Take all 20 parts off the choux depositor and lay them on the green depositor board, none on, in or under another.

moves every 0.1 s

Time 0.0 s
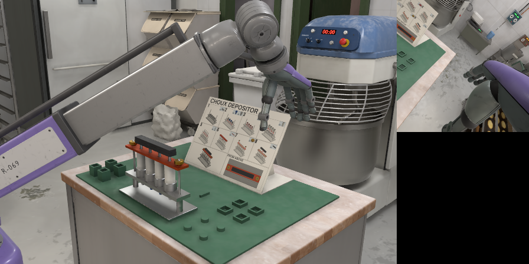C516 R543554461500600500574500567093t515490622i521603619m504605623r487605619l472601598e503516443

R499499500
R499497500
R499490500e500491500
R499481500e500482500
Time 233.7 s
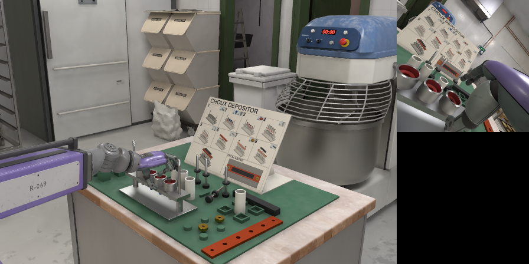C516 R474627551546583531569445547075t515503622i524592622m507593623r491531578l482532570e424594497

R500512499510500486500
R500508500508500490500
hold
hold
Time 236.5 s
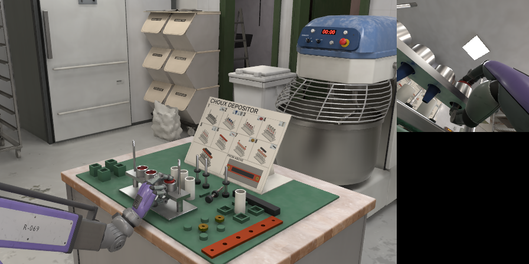C516 R476637552582505556504400503050t515518621i523583623m506583622r492529571l484530562e426648501

R499496498t501507499i500495500m500496500r500499496l500500497
R500495499t501508499i500495500m500496500r500499496
R500493499t501509499r500499496l500501498
R501493499t501510498r500500496
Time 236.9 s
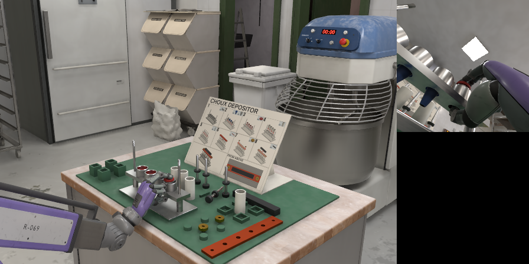C516 R476635552582503556503400502048t515518622i523581623m507581623r492528567l483531558e427647501

R501493499i500495500m500496500l500501499
R502494500t501510498m499496499
R502495500r500501498
R502495500t501511498m500498499r500501498
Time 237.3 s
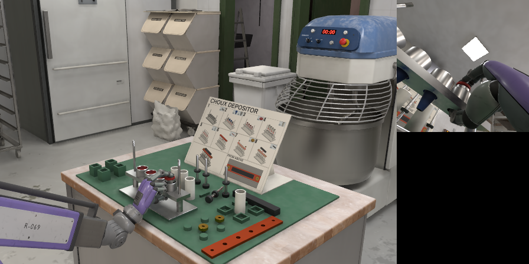C516 R477633553582503556503400502049t515516622i524579623m506580622r492529565l483531556e427646502

R503496500i500497500m500499500
R503497501500500501500
R503498501499500502500
R502499500498500503500t501513498
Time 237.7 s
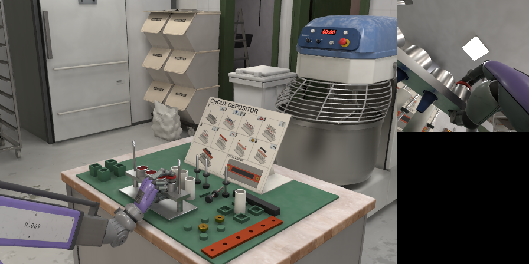C516 R477633554582505556504400503049t515516621i524579623m506580623r492529564l483531556e428645502

R503499500497500504500m500498500
R503500500497500505500
R502500500497500505500t499497500i500501499m500501500r499502514l499501514
R501501500
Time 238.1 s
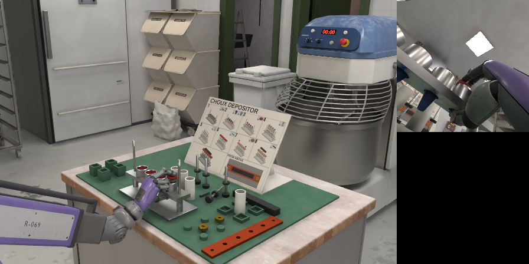C516 R478633554582512556510401507051t515515621i524581623m506582623r492530572l482531564e427642502

R501502499499500502500t499494501i500503500m500502500
R501503499
R501503499
R502502500i500501500m500502500
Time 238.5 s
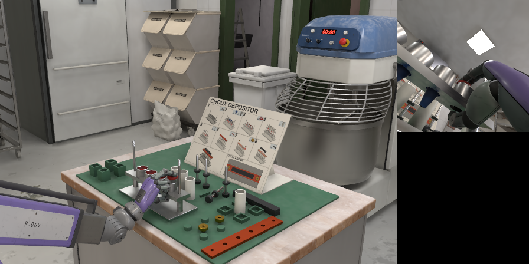C516 R478635554582513556511401507059t514511622i524585623m506585623r491531578l482532570e427642502

R503502501i500501500
R503501501
R503499501499500501500
R502498500499500502500i500498500
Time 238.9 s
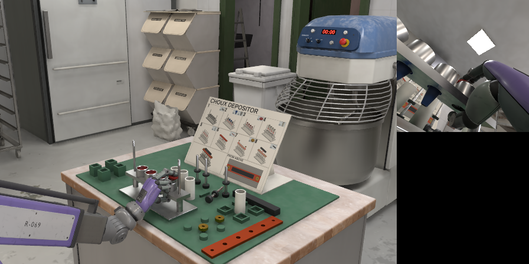C516 R479635555582514556512401508061t514510622i524587623m506587623r491531578l482532570e428643502

R501497499498500502500
R501496499498500502500i499498500m500498500
R500495499498500502500t501497500i499501500m500501500
R498495498498500503500t501494500i500505500m500505500
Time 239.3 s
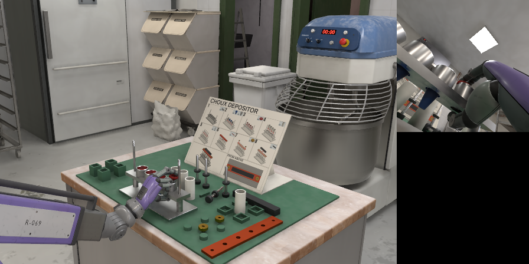C516 R479634555581518556514402510062t515509622i523586623m506586623r491531578l482532570e427640502

R496496496498500504500t500492499i500507499m500507500
R493496493494500509500
R489496491491500513500t500497500m500503500
R488494490488501516500
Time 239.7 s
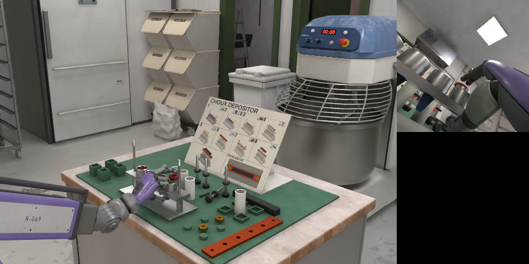C516 R476633552578533553527406519075t515502622i523592622m506593623r491531578l482532570e423633498

R489494491487503516500
R492492494487504516500
R496491497487504516500
R501490500486504515500
